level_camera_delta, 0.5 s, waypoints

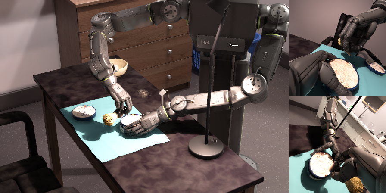R -95 1003 1611, 2 100 4, 76 1 -64, 23, tips 12 21 104, 21 58 105, 5 55 104, -8 36 47, -18 35 43. L -55 1068 1616, -71 52 48, 56 0 83, 81, tips 13 14 101, 18 -92 103, 4 -91 105, -10 -89 102, -24 -84 87. Camera 1104, -1 51 86, 100 1 0

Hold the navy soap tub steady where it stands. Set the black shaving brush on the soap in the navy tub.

R520503544500452499485t503520494i498488497m500492497r500500500l500500500 L500501501500500500497t497493501i499509503m499505500r500505501l500500500
